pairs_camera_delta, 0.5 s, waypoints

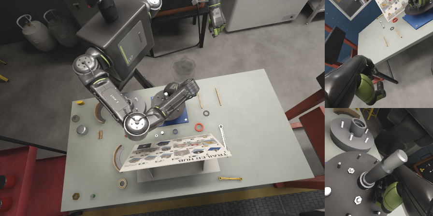R 53 -54 939, 11 41 90, -78 -53 34, 2, tips 17 35 105, 18 59 107, 7 43 71, -10 41 63, -21 40 57. L 291 -429 969, 12 39 91, -27 -87 41, 8, tips 18 -30 106, 18 -63 108, 7 -43 74, -10 -40 66, -22 -39 60. Base. Camera 1761, -11 -40 -91

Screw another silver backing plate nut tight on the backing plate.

R: position x=-1 y=-1 z=+0 rotation rx=-0.3 ry=-2.1 rz=-5.2 grip=+6 thumb thumb_x=+0 thumb_y=-4 thumb_z=+1 index index_x=-1 index_y=+4 index_z=+1 middle middle_x=+0 middle_y=+0 middle_z=+2 ring ring_x=+0 ring_y=+0 ring_z=+1 little little_x=+0 little_y=+0 little_z=+2 | L: position x=+0 y=-1 z=+0 rotation rx=+0.0 ry=+0.1 rz=-0.1 grip=-1 thumb thumb_x=+0 thumb_y=+0 thumb_z=+0 index index_x=+0 index_y=+1 index_z=+0 middle middle_x=+0 middle_y=+0 middle_z=+0 ring ring_x=+0 ring_y=+0 ring_z=+0 little little_x=+1 little_y=+0 little_z=-1 | base forward=+0 left=+0 turn_left=+0.0
